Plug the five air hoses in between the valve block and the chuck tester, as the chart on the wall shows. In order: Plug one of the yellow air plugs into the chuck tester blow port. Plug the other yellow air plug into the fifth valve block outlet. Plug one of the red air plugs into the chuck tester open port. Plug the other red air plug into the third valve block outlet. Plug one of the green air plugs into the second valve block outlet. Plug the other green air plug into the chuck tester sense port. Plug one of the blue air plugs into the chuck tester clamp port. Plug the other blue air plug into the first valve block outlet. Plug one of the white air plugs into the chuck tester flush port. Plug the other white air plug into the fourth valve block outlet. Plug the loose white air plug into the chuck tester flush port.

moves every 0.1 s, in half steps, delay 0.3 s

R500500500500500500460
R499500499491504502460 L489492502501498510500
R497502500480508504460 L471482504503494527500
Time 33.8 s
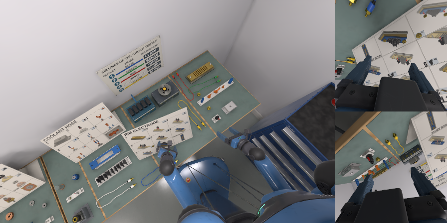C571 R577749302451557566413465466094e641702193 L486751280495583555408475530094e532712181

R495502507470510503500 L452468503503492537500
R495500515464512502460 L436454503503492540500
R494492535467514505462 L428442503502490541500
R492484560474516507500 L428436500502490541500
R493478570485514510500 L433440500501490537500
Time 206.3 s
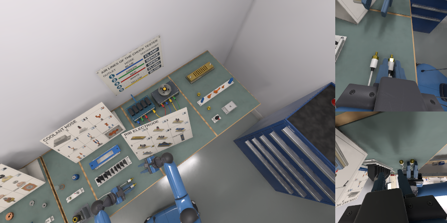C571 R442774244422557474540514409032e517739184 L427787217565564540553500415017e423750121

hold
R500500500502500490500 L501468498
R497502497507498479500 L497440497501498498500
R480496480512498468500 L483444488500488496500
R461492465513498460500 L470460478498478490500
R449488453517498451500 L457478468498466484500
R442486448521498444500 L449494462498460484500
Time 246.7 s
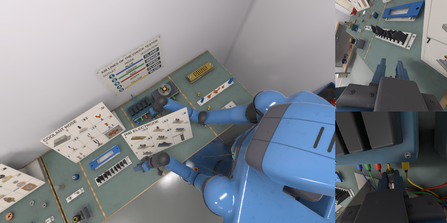C571 R457780336462591484575540552016e549761327 L436765246421558480539574555027e537781227

hold
R497498502
R494498505
R493498507
R493498507
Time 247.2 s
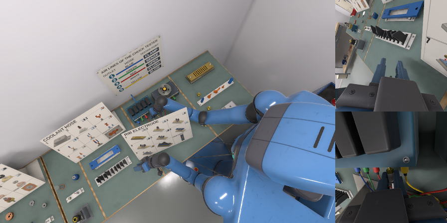C571 R457781336462591484575541552016e550762327 L436765246421557480539574555027e537781226

R493498510
R493498510
hold
hold
hold
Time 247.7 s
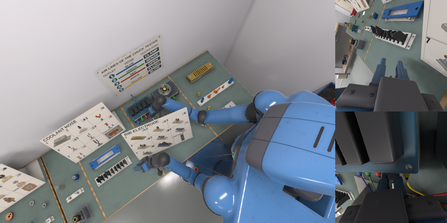C571 R455781338462591484575541552016e548760328 L437765246421557480539574555027e537781226

hold
R493500507
R489498513
R487500517
R487500517
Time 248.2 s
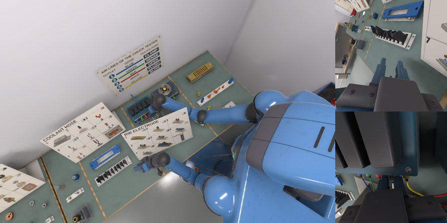C571 R455781339462591484575540552016e548760328 L437765246421557480539574555027e538781226

R486500518
R487500517
R489500513
hold
hold
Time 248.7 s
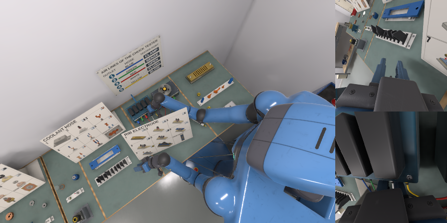C571 R454781341463591483575540552016e546758330 L437765245421557480539574555027e538781226

R494498505
R497498500
R500498497
R502498496
R502498496 L502498499
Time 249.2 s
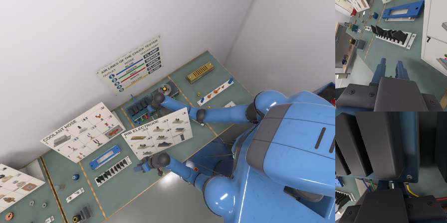C571 R454781341463591483575540552016e546758330 L437765246421557480539574555027e538781226

hold
hold
R500498497
R499498498500498500511
hold
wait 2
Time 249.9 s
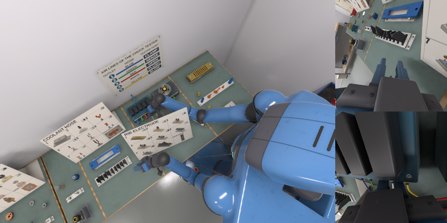C571 R454781341462591484575541552016e547759329 L436765246421557480539574555027e537781227

hold
hold
hold
R501500502
hold
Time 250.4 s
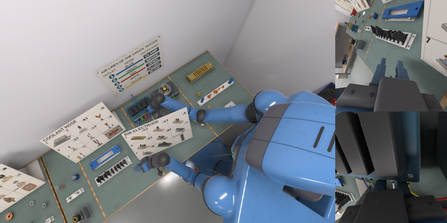C571 R453781340462591484575541553027e546758329 L437765246421557480539574555027e537781226

hold
hold
R511474505 L500500500497500500500
R520446510500498503500 L500500500494502499500
R524422512500494517500 L501498502490506500500
R527408513502488530500 L501498502487510502500
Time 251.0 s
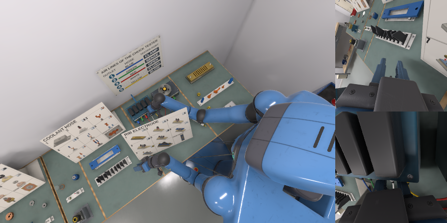C571 R454780341462591484575540553027e546758329 L437765246421557479539574555027e537781226

R520404528508482539500 L500496500482512503500
R507408544513480545505 L499494498480512500500
R492428560517486537500 L496498498480510497500
R482452567523494525500 L494500499480508497500
R478472558528496519500 L495500504479508495500
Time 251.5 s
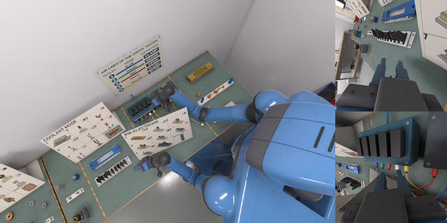C571 R459757347442580482557555562027e550760333 L436764246419554479543580541027e539781226

R483484544529498516500 L498500504481506494500
R490492524517500510500 L498500501489504495500
L500498500
hold
hold
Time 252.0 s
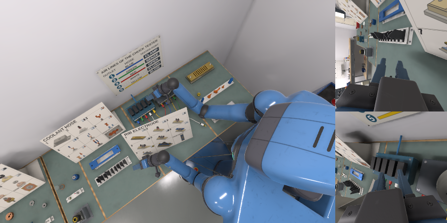C571 R455747361427568495541550577032e552760338 L435765246420554475549584523027e537781227

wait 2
R500498500 L500498500
R500492500e500492500 L500492500e500492500
R500482500e500484500 L500484500e502484499
R502474499e500476500 L502474499e502474499
R502468499e502468499 L502468499e502468499
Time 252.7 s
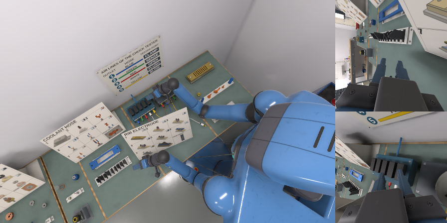C571 R455747362426568495540550577032e552760338 L435764246420554475550584523027e536781227

R500460500e500462500 L500460500e500462500
R500454500e498458501 L500454500e497460502
R500450500e497456502 L500450500e495460504
R500452500e497456502 L500452500e497460502
R502458499e500460500 L500458500e500460500
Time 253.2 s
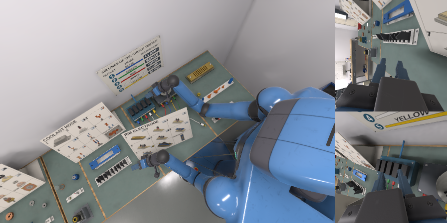C571 R455737362426567495540550577032e552752338 L435755246420554475550584523027e536773227

R502460499e502462499 L500460500e502460499
R500460500e500460500 L500460500e502460499
R500460500e500460500 L500458500e500460500
R500458500e500460500 L500458500e500460500
R500460500e500460500 L500460500e502460499
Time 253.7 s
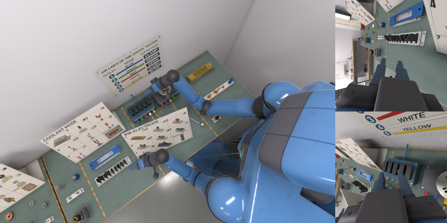C571 R455725362426568495540550577032e551740338 L435743246420554475550584523027e536762228

R500458500e500460500 L500458500e502460499
R500460500e500460500 L502460499e502460499
R500460500e502460499 L502462499e503460498
R502460499e500460500 L500460500e502460499
R502460499e502460499 L500460500e500460500
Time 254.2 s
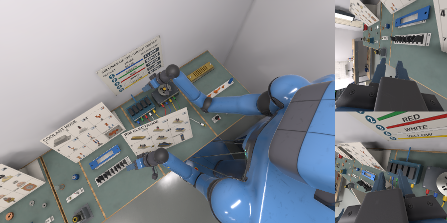C571 R455714362426568495540550577032e551729338 L435731246420554475550584523027e535750228

R500458500e500460500 L500458500e500460500
R500458500e500458500 L500458500e500460500
R500458500e500458500 L500458500e500460500
R500458500e500458500 L500458500e500460500
R500458500e500460500 L500458500e500460500
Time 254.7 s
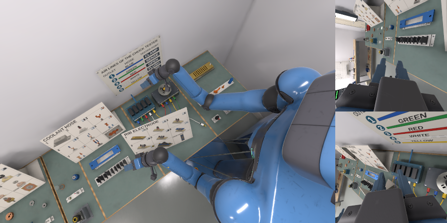C571 R455702362426568495540550577032e551718338 L435720246420554475550584523027e536739228

R500460500e500460500 L500460500e502460499
R502460499e500460500 L502460499e502460499
R502460499e500460500 L502460499e502460499
R500460500e502460499 L500460500e502460499
R500460500e500460500 L500460500e502460499
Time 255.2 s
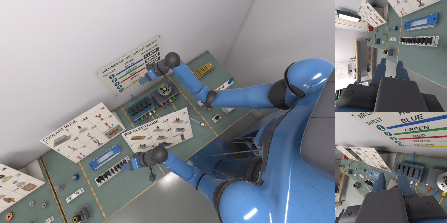C571 R455691362426568495540550577032e551706338 L435708246420554475550584523027e535727228

R500460500e500460500 L500460500e500460500
R500462500e502462499 L500462500e502460499
R500468500e505464496 L500468500e506460495
R502478499e505474496 L503478500e508468494
R502488499e502486499 L503488500e503484498
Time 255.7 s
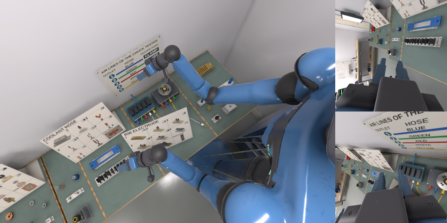C571 R455680362426568495540550577032e551695338 L435697246420554475550584523027e536716228

R500494500 L500494500
hold
hold
hold
hold
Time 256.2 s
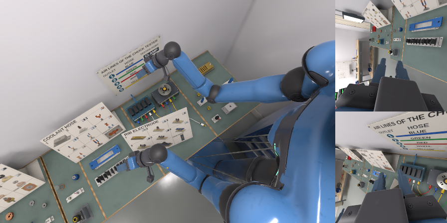C571 R455676362426568495540550577032e552689338 L435693246420554475550584523027e537709227

R522516496497496490500 L501496502500504500500
R545536494493494483500 L500492503502510499500
R564554493490496490500 L500490503502510496500
R577566491488496501500 L499488506500508497500
R583574489487494507500 L500486507502508499500
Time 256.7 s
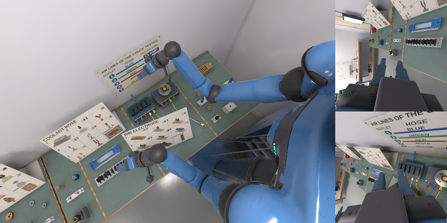C571 R458678361430571493542549577032e552689338 L435693247419555477550584522027e537710227

R588574488489494505500 L500486507502506499500
R588574486491494504500 L499486508500506497500
R586578485491494504500 L496486508500508497500
R584580484493494500500 L494488509502508499500
R586580482495494496500 L495488511502506499500
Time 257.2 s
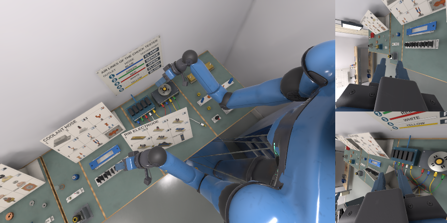C571 R480698359430569482537557573032e573702333 L435690249419557484554582519027e535709228

R586580480496492491500 L496486515502506499500
R587582477497492485500 L494486516502506499500
R586584475500490480500 L496486518502508499500
R585584471502490476500 L494486519502508499500
R585586464505490469500 L492486520500506500500
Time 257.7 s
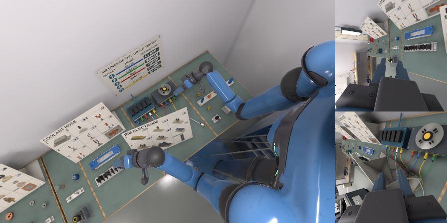C571 R505720354434570474535560572032e596709320 L433686252419558490556581516027e531709230

R583586458506488461500 L492484523500506500500
R579586448511486453500 L493484525500506500500
R575584443513484446500 L493484525500506500500
R570580440512486442500 L493482525501506502500
R563574440514486441500 L493482525501504502500
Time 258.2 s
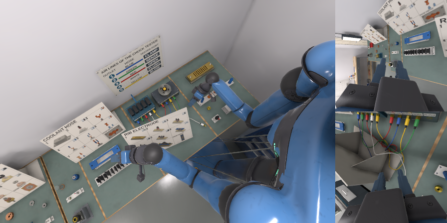C571 R528744344459587472542545578032e608710308 L432682258419558496558581513027e525708233

R556568440515488442500 L493482525501504502500
R546562444513490446500 L495484521501506502500
R534558461508492463500 L498488514501508502500
R518550480503496483500 L499494508500508500500
R509530491 L500498503500506500500
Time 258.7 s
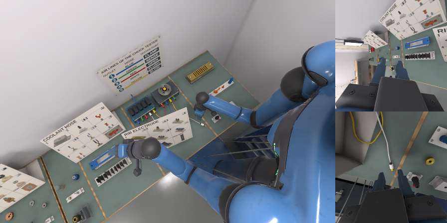C571 R546766328515598484547508588032e613709308 L430677264418557500557581511027e520706237

hold
hold
R500500500500500500500
R499500498
hold
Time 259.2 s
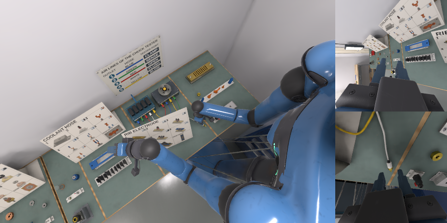C571 R550775324527595487545500590032e610709310 L429676266418557504557582508027e519706238

R500502500
R502520496499502498500
R501540492
R503546493
R505542496498500501500
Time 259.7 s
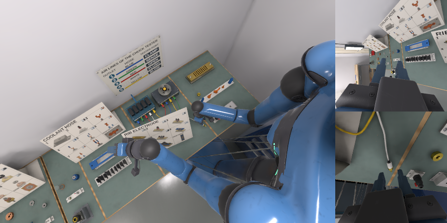C571 R550776324528595487545500589032e610709310 L429677266418557504557582508027e519706238

R505534496
R503524498
R503514498
R502506499
hold
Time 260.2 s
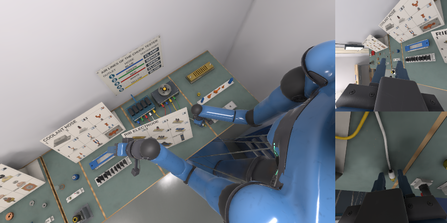C571 R551787322528595485545500589032e609710311 L429677266418557504557582508027e519706238

hold
R500500500500500500468
hold
hold
hold
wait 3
